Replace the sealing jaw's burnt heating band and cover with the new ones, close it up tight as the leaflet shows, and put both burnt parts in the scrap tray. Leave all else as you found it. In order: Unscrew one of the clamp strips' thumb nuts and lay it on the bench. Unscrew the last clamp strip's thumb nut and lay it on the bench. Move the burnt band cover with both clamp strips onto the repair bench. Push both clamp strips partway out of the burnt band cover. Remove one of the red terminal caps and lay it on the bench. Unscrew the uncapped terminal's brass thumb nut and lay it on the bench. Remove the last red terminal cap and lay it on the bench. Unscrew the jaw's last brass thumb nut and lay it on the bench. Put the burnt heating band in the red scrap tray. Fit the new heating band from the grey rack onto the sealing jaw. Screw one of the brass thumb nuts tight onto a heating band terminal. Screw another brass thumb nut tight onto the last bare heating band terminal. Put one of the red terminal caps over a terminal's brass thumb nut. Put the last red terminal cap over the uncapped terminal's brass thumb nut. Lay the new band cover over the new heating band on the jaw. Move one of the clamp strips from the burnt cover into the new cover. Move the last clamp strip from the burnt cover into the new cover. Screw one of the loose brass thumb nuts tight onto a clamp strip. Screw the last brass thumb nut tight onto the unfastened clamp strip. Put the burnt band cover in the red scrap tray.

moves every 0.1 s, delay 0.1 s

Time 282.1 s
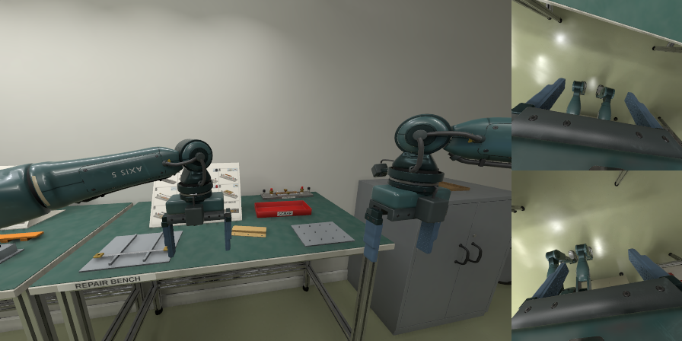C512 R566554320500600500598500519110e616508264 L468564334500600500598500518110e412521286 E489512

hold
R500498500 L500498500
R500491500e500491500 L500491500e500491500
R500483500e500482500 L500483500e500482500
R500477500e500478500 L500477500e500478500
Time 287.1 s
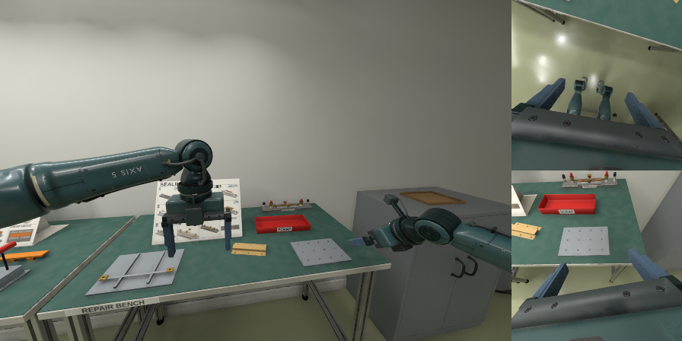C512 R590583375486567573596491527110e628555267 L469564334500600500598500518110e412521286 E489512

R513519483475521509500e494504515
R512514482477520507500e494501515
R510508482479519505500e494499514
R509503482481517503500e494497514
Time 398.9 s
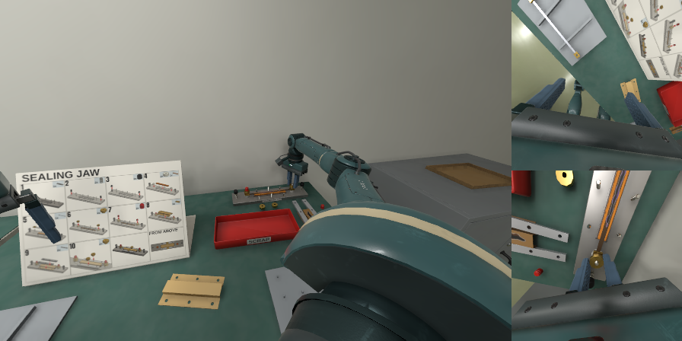C527 R541608420500600500435500576025e559552347 L405558289500600500563500578110e394515215 E449528

R499500500500525500510
R499500500500549500507e500497499
R500500500500557499500
R501500500501557499500
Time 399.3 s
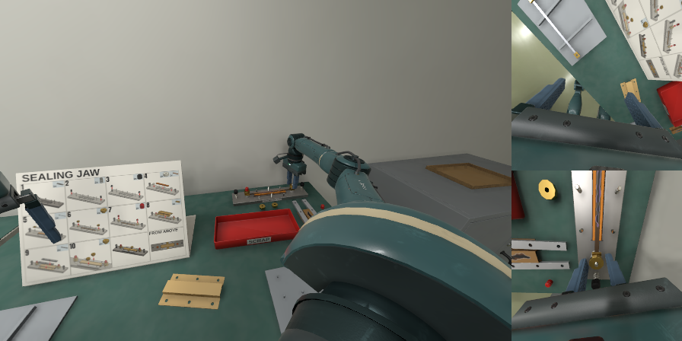C527 R541608420500600500466500594032e559552347 L405558289500600500563500578110e394515215 E449528

R500501500501557500500
R501500500501558500500
R501500500500558500500
R501500500500557500500
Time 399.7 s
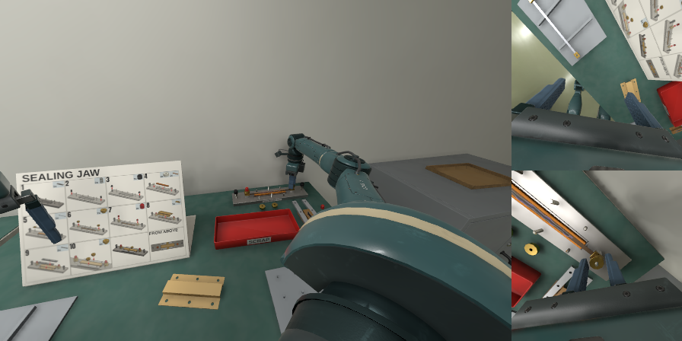C527 R541608420500600500551500586032e559552347 L405558289500600500563500578110e394515215 E449528

R500500500500557500500
R499500500500557500500
R499500500501556499500e501498500
R500500500501557499500
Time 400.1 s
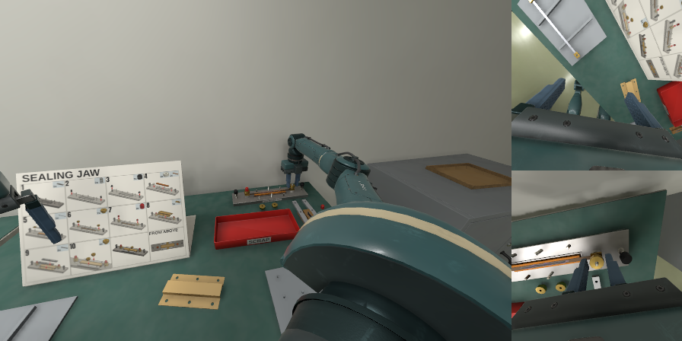C527 R541608420500600500599501515032e558553347 L405558289500600500563500578110e394515215 E449528

R500500500501557500500
R501501499500557500500
R500500500500557500500
R500500500501557500500
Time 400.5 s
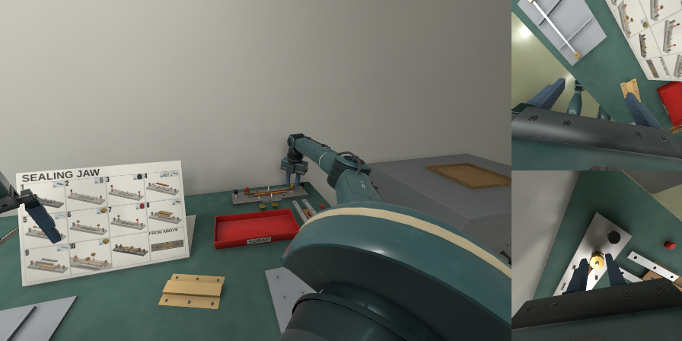C527 R541608420500600500575500434032e559553347 L405558289500600500563500578110e394515215 E449528

R500500500501557500500
R500500500500549500487
R500500500500509500500
R500500500500465500500e501495501
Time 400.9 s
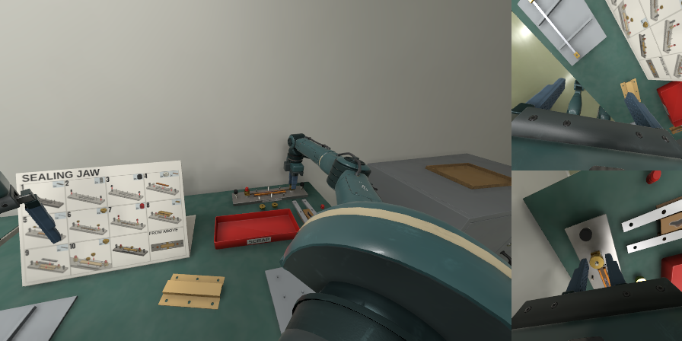C527 R541608420500600500502500400031e558553347 L405558289500600500563500578110e394515215 E449528

R500500500500446500500
R500500500500443500500
R500500501499443500493
R500500501499443500504
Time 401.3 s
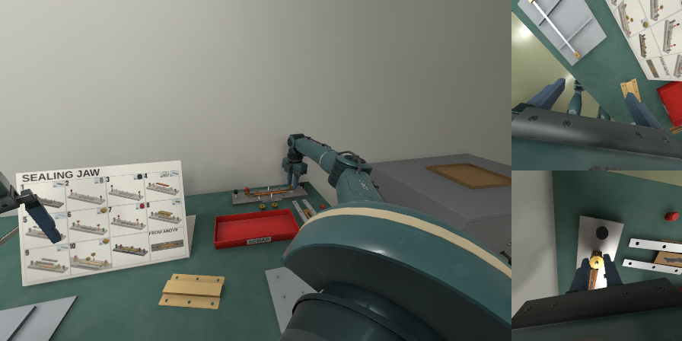C527 R541608420500600500564500424025e559552347 L405558289500600500563500578110e394515215 E449528

R500500501500443500500
R500500501500442500500
R500500501499443500500
R500500501499443500500
